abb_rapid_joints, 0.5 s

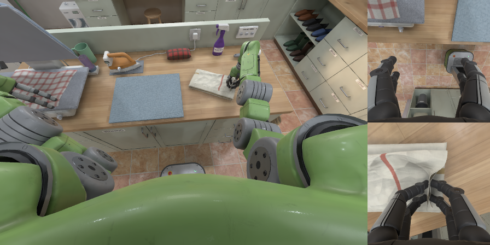R joints 19 42 32 17 145 109 -118, 641 -389 55, 0 0 -100, -44 -90 0, 0, tips 17 -4 147, 18 7 147, -18 6 147, -18 -9 147. L joints 48 30 85 3 74 -164 116, 421 578 297, 0 0 -100, 0 -100 0, 126, tips 18 74 147, 18 -74 147, -18 -74 147, -18 74 147. Torso joints 754. Camera 94 -4 718, 41 -4 -91, -9 -100 0
T_ROB_R: MoveAbsJ [19.0,42.1,31.5,16.5,145.0,109.2,-118.2], vmax, fine, tool0;
T_ROB_R: g_MoveTo 0.0;
T_ROB_R: Set_thumb [16.8,-4.3,147.1];
T_ROB_R: Set_index [18.4,7.5,146.9];
T_ROB_R: Set_middle [-18.4,6.0,147.4];
T_ROB_R: Set_ring [-18.4,-9.2,147.2];
T_ROB_L: MoveAbsJ [48.4,30.1,84.8,3.2,74.1,-163.7,115.6], vmax, fine, tool0;
T_ROB_L: g_MoveTo 126.1;
T_ROB_L: Set_thumb [18.4,74.0,146.6];
T_ROB_L: Set_index [18.4,-74.1,146.5];
T_ROB_L: Set_middle [-18.4,-74.1,146.5];
T_ROB_L: Set_ring [-18.4,74.1,146.5];
Set_torso [754.4];

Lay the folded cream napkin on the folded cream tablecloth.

T_ROB_R: MoveAbsJ [19.6,42.1,31.6,16.4,144.8,109.2,-118.8], vmax, fine, tool0;
T_ROB_R: g_MoveTo 27.5;
T_ROB_R: Set_thumb [18.0,-28.1,146.1];
T_ROB_R: Set_index [18.4,28.5,145.9];
T_ROB_R: Set_middle [-18.4,29.2,146.3];
T_ROB_R: Set_ring [-18.4,-29.1,146.1];
